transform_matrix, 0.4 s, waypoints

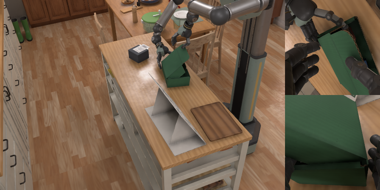R 526 -100 71, 0 95 -32, 97 -8 -23, 120, tips 0 -70 145, 23 68 147, 0 68 147, -23 68 147. L 469 -46 227, 26 -28 -92, -63 67 -38, 43, tips 0 31 145, 23 -30 147, 0 -30 147, -23 -31 146. Base. Camera 1268 1581 1259, -23 -74 -63, -93 35 -7
right matrix: 0.242 0.970 0.005 0.526 0.305 -0.081 0.949 -0.100 0.921 -0.228 -0.315 0.071; gripper: 0.120; thumb: 0.000 -0.070 0.145; index: 0.023 0.068 0.147; middle: 0.000 0.068 0.147; ring: -0.023 0.068 0.147
left matrix: -0.730 -0.632 0.262 0.469 -0.684 0.675 -0.278 -0.046 -0.001 -0.382 -0.924 0.227; gripper: 0.043; thumb: 0.000 0.031 0.145; index: 0.023 -0.030 0.147; middle: 0.000 -0.030 0.147; ring: -0.023 -0.031 0.146
base: 0.000 0.000 0.000

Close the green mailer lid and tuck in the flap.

right matrix: 0.244 0.970 0.006 0.527 0.304 -0.083 0.949 -0.100 0.921 -0.229 -0.315 0.072; gripper: 0.119; thumb: 0.000 -0.069 0.145
left matrix: -0.702 -0.644 0.305 0.453 -0.713 0.632 -0.305 -0.043 0.004 -0.431 -0.902 0.193; gripper: 0.046; thumb: 0.000 0.033 0.145; middle: 0.000 -0.031 0.147
